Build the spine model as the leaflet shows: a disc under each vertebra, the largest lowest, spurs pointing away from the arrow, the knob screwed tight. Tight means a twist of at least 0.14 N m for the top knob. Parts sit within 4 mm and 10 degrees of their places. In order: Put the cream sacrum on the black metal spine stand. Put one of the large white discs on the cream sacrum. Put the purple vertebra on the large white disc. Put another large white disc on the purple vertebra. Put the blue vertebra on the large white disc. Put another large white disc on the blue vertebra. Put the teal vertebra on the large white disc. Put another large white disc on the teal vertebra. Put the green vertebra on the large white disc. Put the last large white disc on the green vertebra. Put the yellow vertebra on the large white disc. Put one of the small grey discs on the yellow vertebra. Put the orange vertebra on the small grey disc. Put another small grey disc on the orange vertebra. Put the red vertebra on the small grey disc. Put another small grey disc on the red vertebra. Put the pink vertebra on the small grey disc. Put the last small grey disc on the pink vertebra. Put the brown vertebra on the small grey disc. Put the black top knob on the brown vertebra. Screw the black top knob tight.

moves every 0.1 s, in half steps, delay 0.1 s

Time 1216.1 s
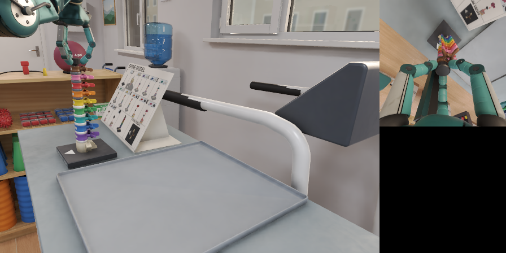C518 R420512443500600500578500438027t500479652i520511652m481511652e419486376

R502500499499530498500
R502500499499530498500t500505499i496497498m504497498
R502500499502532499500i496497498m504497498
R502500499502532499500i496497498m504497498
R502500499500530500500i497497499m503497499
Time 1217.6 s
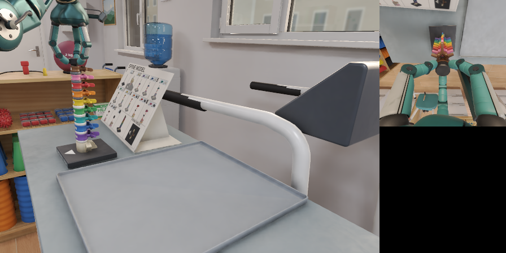C518 R420511443500600500510500401027t500479653i519511652m481511652e413492372

Rt500504499i497498499m503498499
Rt500501500i499499500m501499500
Rt500499500i501500500m499500500
Rt500499500i501501500m499501500
Rt500498500i502501500m498501500
Rt500498500i503501500m498501500
Rt500494499i504502500m496502500
Rt500496499i502501500m498501500
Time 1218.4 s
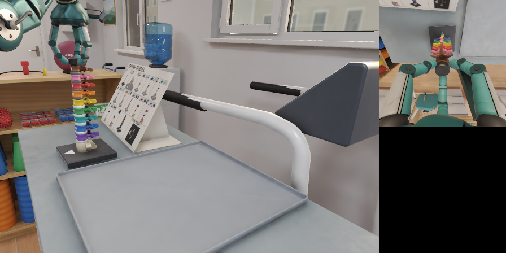C518 R420512442500600500510500401033t500475654i522513652m479512653e413492372

Rt500498499m498501500
hold
hold
R500500500500492500500
R500500500500484500500
R500500500500474500500
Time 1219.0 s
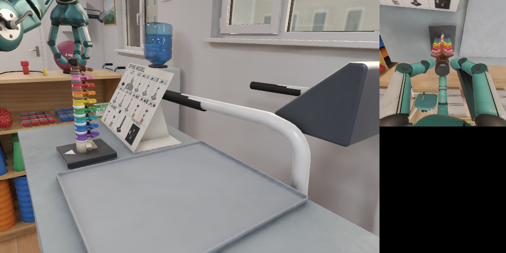C518 R420512443500600500514500401038t500472653i523514652m476514653e413492372

R500498500500468500500
R500498500500464500500
R501500502500462500500
R500500500500462500500
R500500500501464502500
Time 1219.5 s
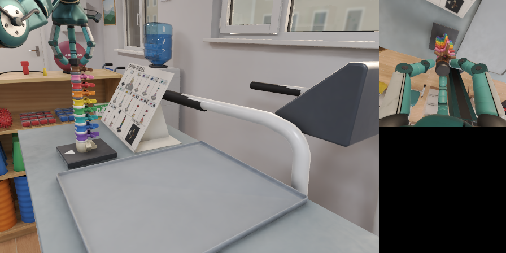C518 R420512443500600500544500410038t500472653i523514652m476514653e415491373

R502500499501464502500
R502500499500462500500
R500498500500462500500
R500498500498464501500
R500500500498464501500
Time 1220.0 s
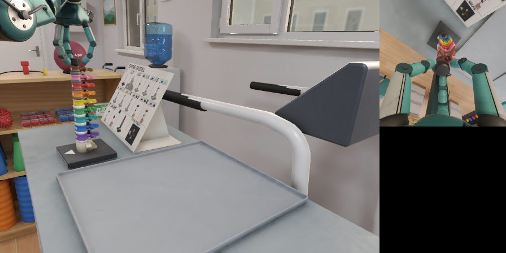C518 R420511443500600500569500428038t500472653i523514652m476514653e418488375

R500500500500464500500
R500500500500464500500
R500500500500464500500
R500500500500470500500
R500500500500480500500
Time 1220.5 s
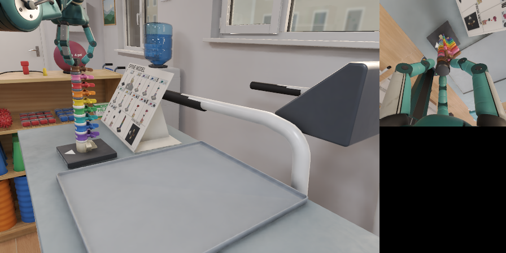C518 R420511443500600500590500457038t500472653i523514652m476514653e420483378

R500498500500490500500
hold
hold
Rt500503500i498499500m503498500
Rt500505500i496498500m505497500
Rt500505500
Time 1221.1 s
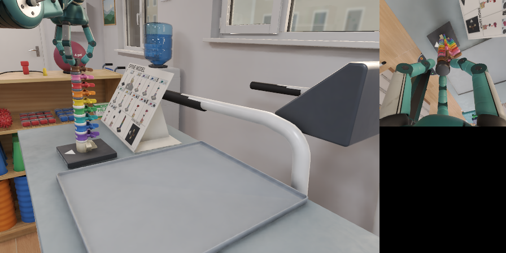C518 R420511443500600500593500463036t500474653i523513652m477513653e421482379

Rt500505500i496498500m505497500
Rt500505500i496498500m505497500
Rt500501500i499500500m502499500
Rt500504498i495497498m506497497
R502502499t500505497i494496497m507496496
hold
R500500500500504500500
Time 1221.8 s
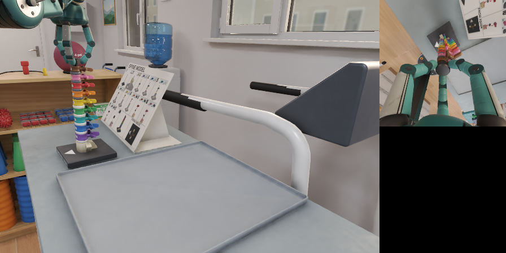C518 R420511443500600500593500463027t500478653i519511653m481511653e421482379

R500500500500510500500m506497497
R502500499500518500500t500504499i496497498m505497498
R502500499500526500500t500503499i496498498m504498498
R500500500500530500500
R500500500500530500500
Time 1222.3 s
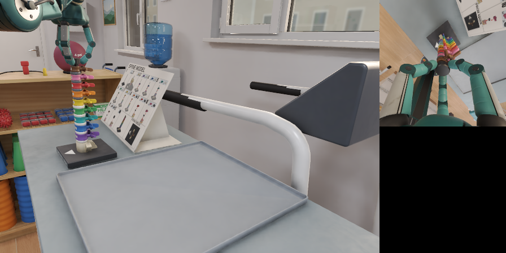C518 R420511443500600500588500452027t500478653i519511652m481511653e420484378

R500500500500530500500
R500500500500532500500
R500500500500532500500
R500500500500530500500
R500500500500530500500
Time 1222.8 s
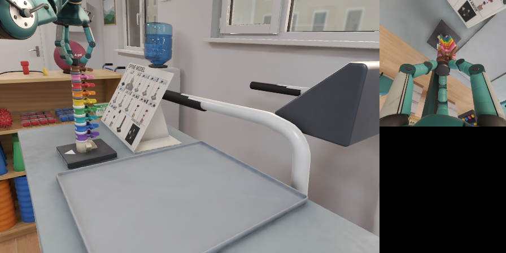C518 R420511443500600499571500429027t500478652i519511652m481511652e418487375

R500500500500530500500
R500500500502530499500
R500500500502530499500
R500500500500532500500
R502500499500532500500
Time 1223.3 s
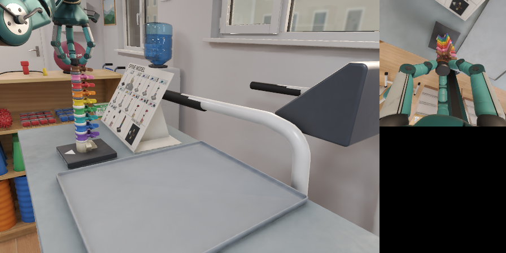C518 R420511443500600500549500413027t500478652i519511652m481511652e416490373

R502500499500530500500
R500500500499530498500
R500500500499530498500
R500500500500530500500
R502500499500522500500
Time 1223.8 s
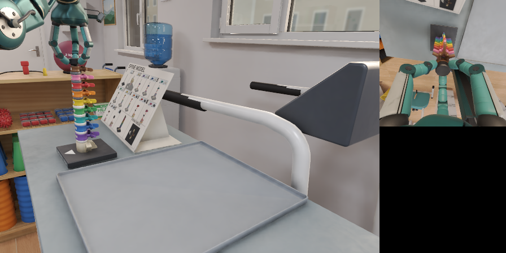C518 R420511443500600500522500402027t500478652i519511652m481511652e414492373

R500500500500514500500
hold
hold
Rt500503499i497498499m503498499
Rt500501500i499499500m501499500
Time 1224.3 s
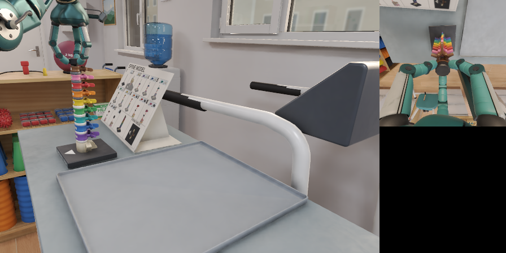C518 R420511443500600500511500401029t500477653i520512652m480511653e413492372

Rt500499500i501500500m499500500
Rt500498500i501501500m499501500
Rt500498500i502501500m498501500
Rt500497500i502501500m498501500
Rt500497500i503501500m497502500
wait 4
R502500499500494500500
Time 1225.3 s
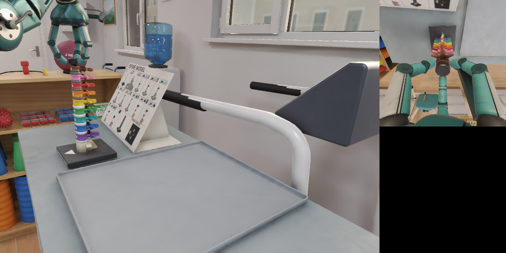C518 R420511443500600500511500401037t500473653i523513652m477513653e413492372

R502500499500484500500
R500500500500474500500
R500500500500466500500
R500500500500464500500
R500498500500464500500
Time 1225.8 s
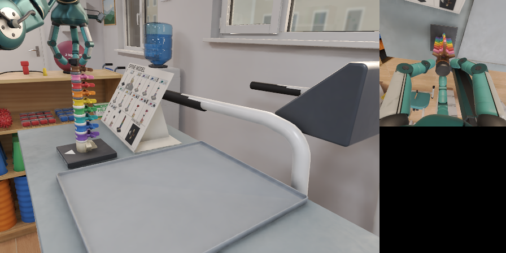C518 R420512443500600500528500404037t500473653i523513652m477514653e414492373

R500498500500464500500
R500500500500462500500
R502500499500462500500
R502500499501464502500
R500500500501464502500
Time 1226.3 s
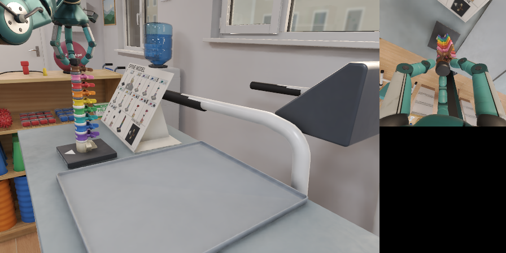C518 R420512443501600500558500419037t500473653i523513652m477514653e417489374

R500500500500464500500
R500500500498462501500
R500500500500462500500
R500500500500464500500
R502500499500466500500
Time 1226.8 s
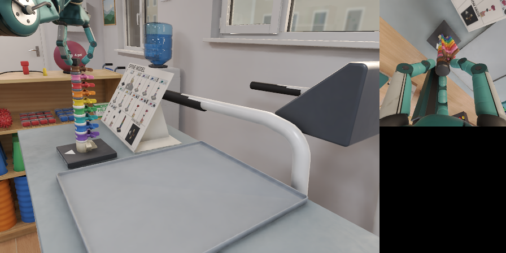C518 R420512443500600500582500443037t500473653i523513652m477514653e420485377

R500498500500472500500
R499500498500478500500
hold
R500500500
hold
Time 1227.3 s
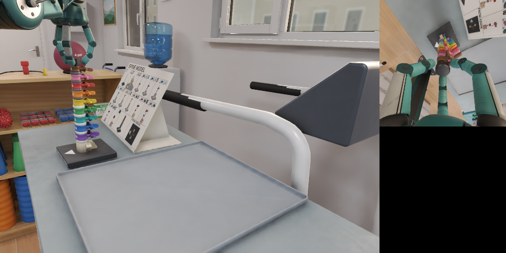C518 R420512443500600500593500463037t500473653i523513652m477514653e421482378

hold
Rt500505500i496498500m505497500
hold
Rt500505500i496498500m505497500
Rt500506500i496498500m505497500
Rt500500499i496497500m501499499
Rt500504498i496498498m505497497
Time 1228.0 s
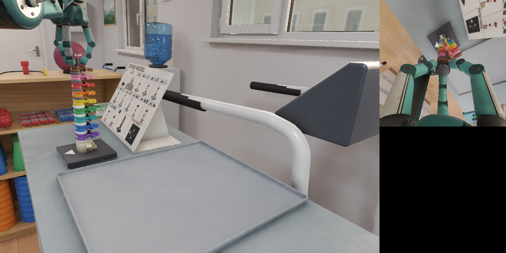C518 R420512443500600500593500463028t500478653i520511653m481511654e421482379

Rt500505497i494497497m507496496
Rt500505499i496498498m505497498
hold
R500500500500504500500t500504499
R500500500500514500500
R500500500500524500500
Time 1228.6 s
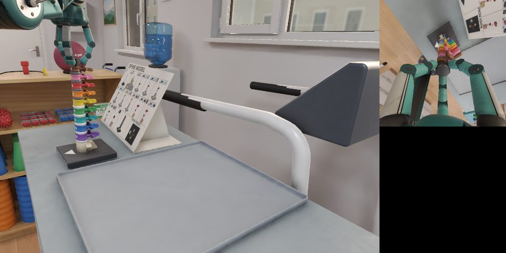C518 R420512443500600500592500461027t500478653i519511653m481511653e421482378

R500500500500530500500
R500500500500530500500
R500500500500530500500
R502500499500530500500
R502500499500532500500
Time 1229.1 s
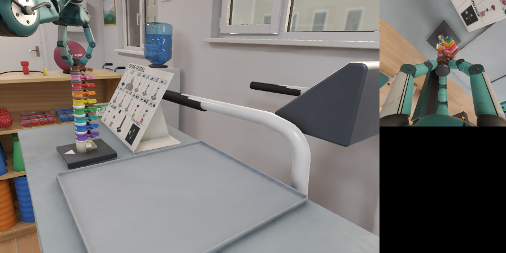C518 R420512443500600500578500438027t500478653i519511653m481511653e419486376

R500500500500532500500
R500500500500530500500
R500500500500530500500
R500500500500530500500
R500500500500530500500
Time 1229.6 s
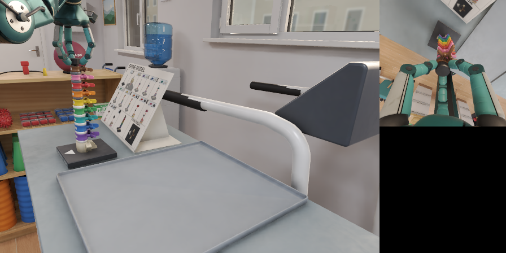C518 R420512443500600500558500418027t500478653i519511653m481511653e417489374

R500500500500530500500
R500500500500530500500
R500500500500532500500
R500500500499532498500
R500500500499530498500
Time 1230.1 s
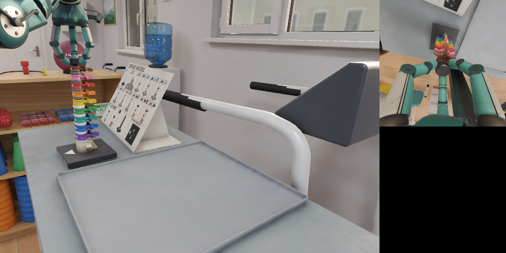C518 R420512443499600500532500405027t500478653i519511653m481511653e415491373

R500500500500530500500
R501500497500526500500
R502500499500518500500
R500500500500510500500
hold
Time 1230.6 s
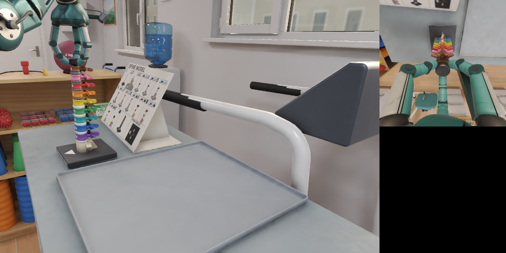C518 R420512443499600500511500401027t500478653i519511653m481511653e413492372

hold
Rt500503499m504498499
Rt500501500i499499500m501499500
Rt500499500i501500500m499500500
Rt500499500i501501500m499501500
Rt500498500i502501500m498501500
Rt500497500i502501500m498501500
Rt500496500i504502500m496502500
hold
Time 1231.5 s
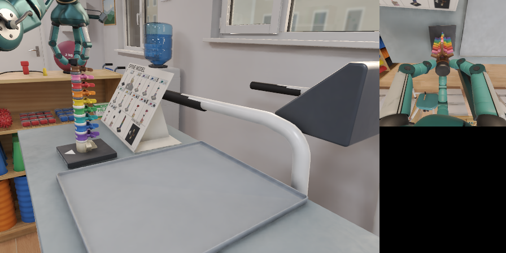C518 R420512443499600500510500401033t500475653i521512653m479512653e413492372

Rm498501499
hold
Rt500500499
R500500500500492500500
R500500500500484500500
R502498499500474500500i499500500
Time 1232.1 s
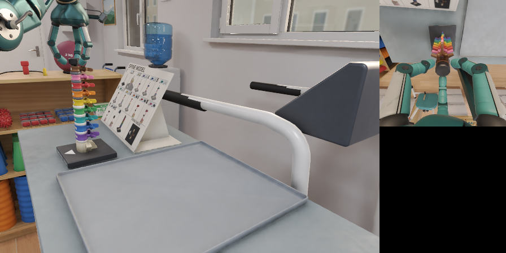C518 R420512443499600500512500401038t500473652i524514653m476514652e413492372

R502498499500468500500
R500500500500464500500
R500500500500462500500
R500498500500462500500
R500498500500464500500
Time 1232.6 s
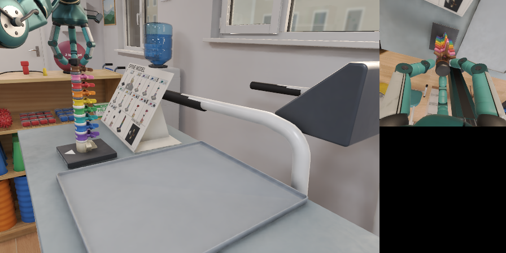C518 R420512443500600499540500409038t500473652i524514653m476514652e415491373

R500500500500464500500
R502500499501464502500
R502500499501464502500
R500500500500462500500
R500500500500462500500
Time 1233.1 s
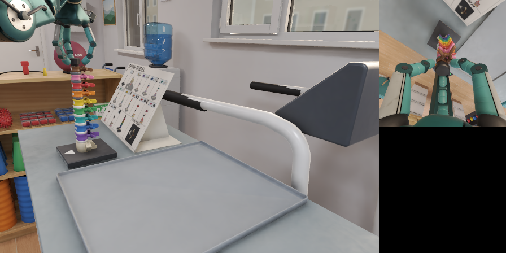C518 R420511443500600500568500427038t500473652i524514653m476514652e418488375

R500498500500464500500
R500498500500464500500
R500498500500464500500
R500500500500472500500
R500500500498480501500
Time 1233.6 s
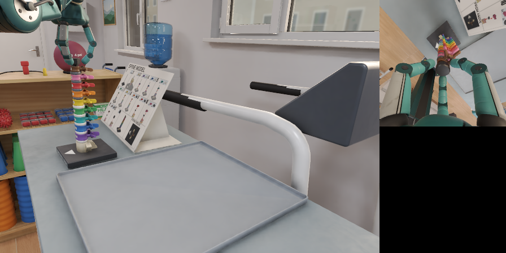C518 R420511443500600500589500454038t500473652i524514653m476514652e420484378

R500500500498488501500
hold
R499500498
hold
Rt500502500i497498499m502499500
Rt500504500i495497499m504498500
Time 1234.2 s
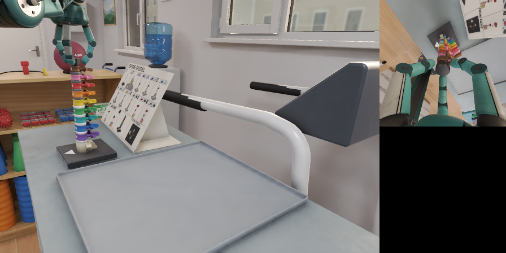C518 R420511443500600499593500463038t500473652i524514653m476514652e421482379

Rt500504500i495497500
Rt500504500i496498500m504498500
Rt500504500i501500500m504498500
Rt500504500m504498500
Rt500502499i496498498m503498498
Rt500503499i493496498m504498498
Ri494497499
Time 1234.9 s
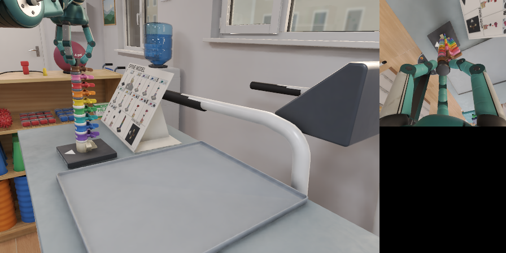C518 R420511443500600499593500463028t500478653i520512652m481511653e421482379

R502500499500504500500
R500500500500510500500i496498499
R499500498500520500500t500503498
R499500498500526500500
R500500500500530500500
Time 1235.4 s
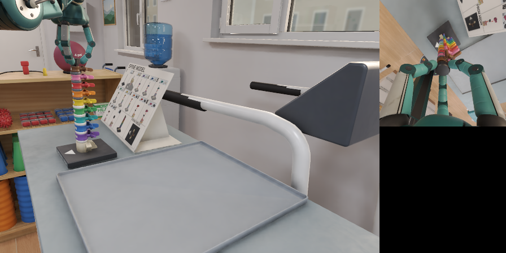C518 R420511443500600499590500456028t500478653i519511653m481511652e420483378

R500500500500530500500
R499500498500532500500
R500500500502532499500
R500500500500530500500
R502500499500530500500i496497498m504497498
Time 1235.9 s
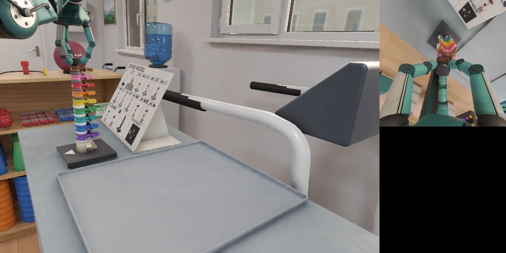C518 R420511443500600500572500431028t500478652i519511653m481511652e419487376

R500500500500530500500m503497498
R500500500500530500500m503497498
R500500500500532500500m503497498
R500500500500532500500i497498499m503496499
R500500500502530499500m503496499
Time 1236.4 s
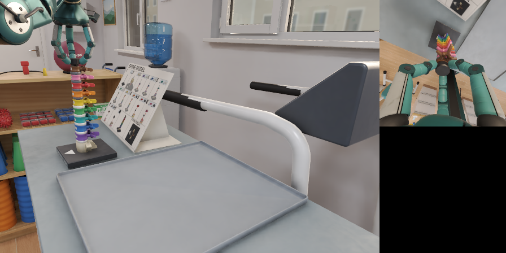C518 R420511443499600500550500414027t500478652i519511652m481511652e417489374

R500500500499530498500m503496499
R500500500499530498500m503496498
R500500500500530500500m503496498
R499500498500530500500m503496498
R500500500500530500500m503496498
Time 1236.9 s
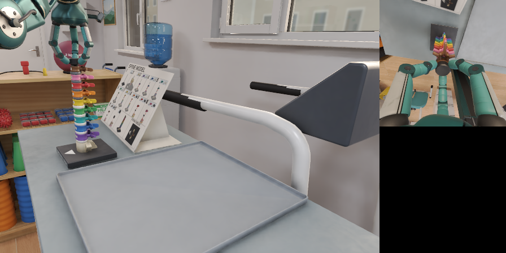C518 R420511443500600500525500403028t500478652i519511653m481511652e414491373

R500500500500522500500m502496498
R499500498500514500500m503496498
Rm503496498
R500500500500502500500m503496499
Rm503496499
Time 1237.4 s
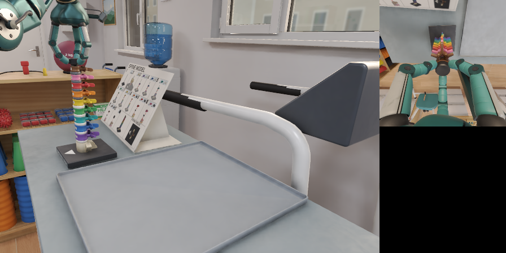C518 R420511443500600500510500401028t500478652i519511653m481511652e413492372

Rm503496499
Rt500502500i497498499m502497499
Rt500501500i499499500m501499500
Rt500499500i501500500m499500500
Ri501501500m499501500
Rt500498500i502501500m498501500
Rt500497500i502501500m497501500
Ri502501500
Ri503502500m498501500
Rt500499500
hold
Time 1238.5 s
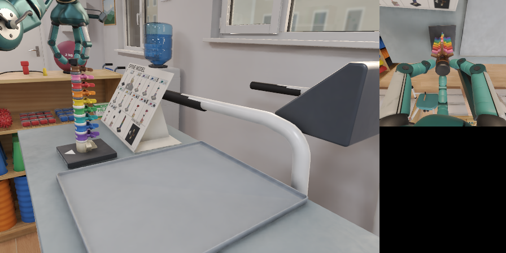C518 R420511443500600500510500401035t500474652i522513653m478513652e413492372

hold
R500500500500492500500
R500500500500484500500m499500500
R502498499500474500500
R502498499500468500500
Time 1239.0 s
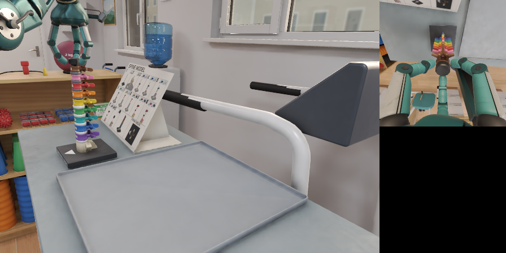C518 R420511443500600500518500402038t500473652i524514653m477513653e413492372

R502500499500464500500
R500500500500462500500
R500500500500462500500
R500500500500464500500
R500500500501464502500
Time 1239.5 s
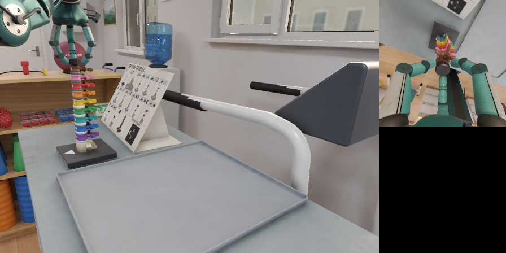C518 R420511443500600500549500413038t500473652i524514653m476514653e416490374

R500500500501462502500
R500500500500462500500
R500500500500464500500
R500500500500464500500
R502498499500464500500
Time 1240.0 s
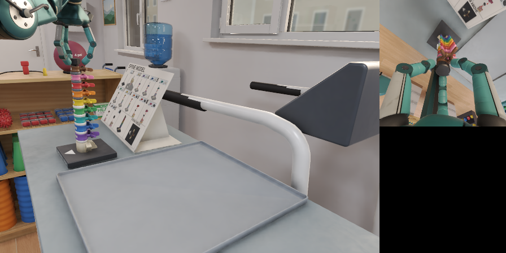C518 R420512443500600500576500434038t500473652i524514653m476514653e419487375

R502500499500464500500
R500500500498464501500
R500500500498470501500
R500500500500480500500
R500500500500490500500
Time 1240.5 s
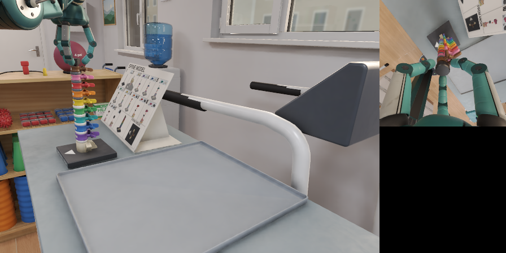C518 R420512443500600499592500460038t500473652i524514653m476514653e420483378

hold
R499498498
hold
Rt500502500i497498499m503499500
Rt500504500i495497499m504497500
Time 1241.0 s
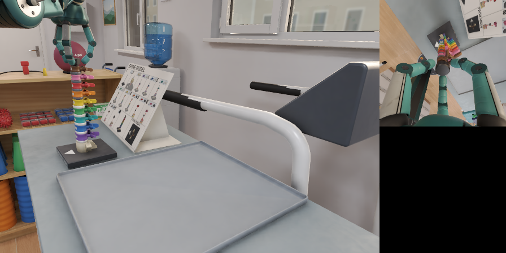C518 R420511443500600499593500463038t500473652i524514653m476514653e421482379

Rt500504500i495497500
Rt500504500i496498500m505497500
Rt500504500i496498500m505497500
Rt500499500i500500499m502499500
Rt500503499i495497498m504498498
Rt500504498i493496497m506497497
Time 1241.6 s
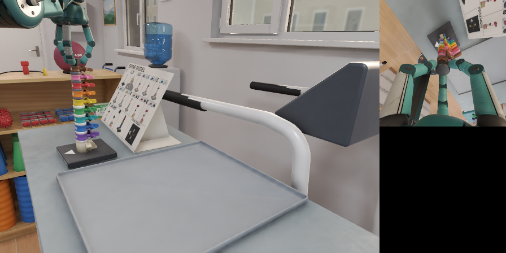C518 R420511442500600499593500463029t500477653i520511653m481511653e421482379

Ri495497498m504498497
R500500500500504500500
R500500500500510500500t500503499m504498498
R500500500500518500500
R500500500500526500500
R500500500500530500500
